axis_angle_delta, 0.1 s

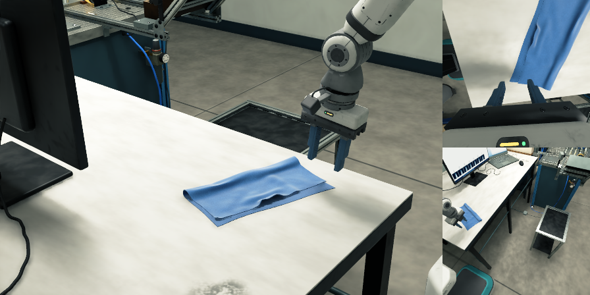R 439 36 72, 12 1 -99, 99 4 12, 47. Camera -68 900 616, 59 -66 -46, -76 -65 -3

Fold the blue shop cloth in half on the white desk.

position: 2.2 2.7 5.3; rotation: 0.05 0.54 -0.84 7.3; gripper: 8.3
